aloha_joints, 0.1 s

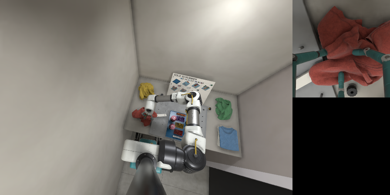R joints 74 13 -121 90 -109 57 -132, 361 34 806, 0 0 -100, 77 64 0, 65, tips 0 -40 199, 32 19 200, -34 20 199. Torso joints 531. Base. Camera 34 4 2033, 40 7 -92, 16 -99 0
[1.291, 0.220, -2.108, 1.575, -1.900, 0.999, -2.309, 0.37, 0.000, -0.040, 0.199, 0.032, 0.019, 0.200, -0.034, 0.020, 0.199, 0.531, 0.000, 0.000, 0.000]

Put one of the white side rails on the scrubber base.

[1.290, 0.219, -2.108, 1.573, -1.900, 0.999, -2.309, 0.41, 0.000, -0.040, 0.199, 0.040, 0.023, 0.200, -0.035, 0.020, 0.199, 0.531, 0.000, 0.000, 0.000]
